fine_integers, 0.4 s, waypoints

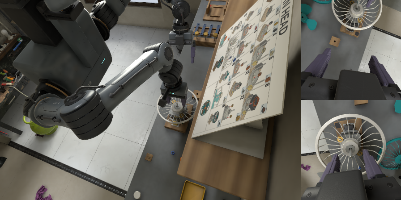R 447 3 170, 0 0 -100, 100 5 0, 57. L 413 190 216, 9 -49 -87, -98 -17 0, 94. Base. Camera 631 -364 907, -34 40 -85, 91 36 -20
44673,276,17048,21677,22700,11,5683,41317,19044,21571,21062,-17686,5686,9358,0,0,0

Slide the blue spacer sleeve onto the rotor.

44703,264,18709,21679,22701,-27,5683,41315,19048,21542,21064,-17687,5681,9358,4,-2,-1
